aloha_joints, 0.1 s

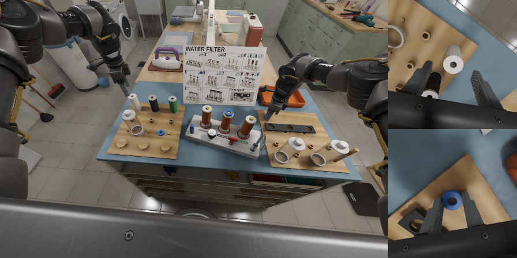R joints 95 23 -126 55 -62 22 -119, 654 -345 904, 1 0 -100, 91 -42 0, 32. L joints 110 25 -134 59 -68 34 -126, 654 377 1033, 0 0 -100, 94 35 0, 66. Torso joints 773. Camera 124 6 1460, 59 5 -80, 9 -100 0
[1.924, 0.431, -2.344, 1.024, -1.190, 0.586, -2.205, 0.60, 1.655, 0.407, -2.208, 0.968, -1.091, 0.392, -2.070, 0.29, 0.773]

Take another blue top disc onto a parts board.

[1.924, 0.431, -2.343, 1.024, -1.190, 0.585, -2.205, 0.60, 1.652, 0.406, -2.208, 0.966, -1.088, 0.390, -2.070, 0.00, 0.773]
